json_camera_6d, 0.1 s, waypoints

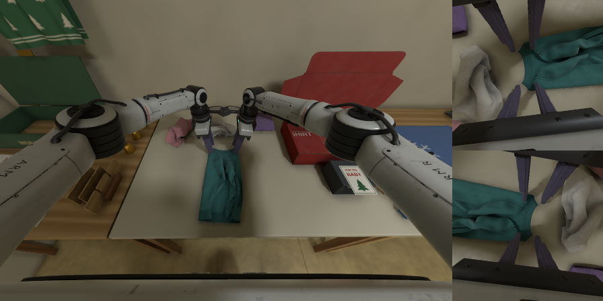R 43 -16 696, -19 63 76, 1 -77 64, 38. L -70 -17 698, 12 64 76, 0 77 -64, 38. Base. Head 0 50. Camera 552, 0 -64 -77
{"right": {"position": [0.043, -0.016, 0.696], "rotation": [-0.981, -0.128, -0.145, 0.006, -0.769, 0.639], "gripper": 0.038}, "left": {"position": [-0.070, -0.017, 0.698], "rotation": [0.992, -0.075, -0.097, -0.005, 0.766, -0.643], "gripper": 0.038}, "base": [0.000, 0.000, 0.000], "head": [-0.001, 0.871]}

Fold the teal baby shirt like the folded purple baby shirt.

{"right": {"position": [0.043, -0.010, 0.699], "rotation": [-0.981, -0.128, -0.145, 0.006, -0.769, 0.639], "gripper": 0.038}, "left": {"position": [-0.070, -0.013, 0.703], "rotation": [0.992, -0.075, -0.097, -0.004, 0.768, -0.641], "gripper": 0.039}, "base": [0.000, 0.000, 0.000], "head": [-0.002, 0.870]}
